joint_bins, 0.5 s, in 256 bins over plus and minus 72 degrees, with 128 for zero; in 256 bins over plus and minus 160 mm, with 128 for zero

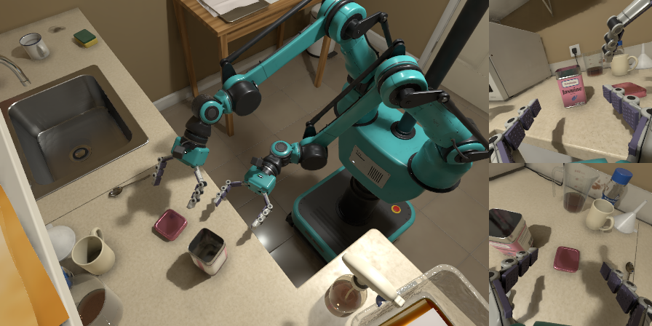R joints 5 36 110 24 48 146, 821 -169 120, 69 25 -68, 34 -94 0, 116. L joints -35 48 149 90 -55 90, 709 -40 75, 94 35 0, 35 -94 0, 116. Torso joints 75. Camera 892 296 883, -32 -47 -82, -81 58 -2

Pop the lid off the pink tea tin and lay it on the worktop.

done
